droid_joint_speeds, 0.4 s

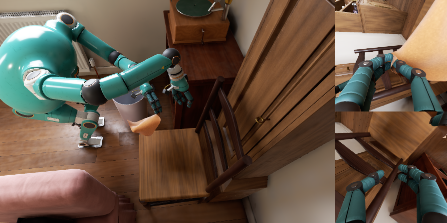R joints 142 64 -94 62 88 -87 -98, 734 -322 813, 27 -24 -93, -54 77 -35, 31, tips 0 -24 146, 12 24 146, -12 23 146. L joints 96 2 -34 76 37 -46 -3, 605 -314 755, 40 -86 -32, -12 29 -95, 0, tips 0 8 146, 12 -4 146, -12 -4 148. Torso joints 194. Camera 601 -812 1502, 6 55 -84, 100 -10 0

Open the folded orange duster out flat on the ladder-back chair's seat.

[0.05, 0.09, 0.02, 0.07, 0.00, -0.07, -0.02, 0.64, 0.000, -0.022, 0.001, 0.000, 0.017, 0.001, 0.000, 0.020, 0.000, 0.00, 0.00, 0.00, 0.00, 0.00, 0.00, 0.00, 1.00, 0.000, 0.000, 0.000, 0.000, 0.000, 0.000, 0.000, 0.000, 0.000, 0.000]
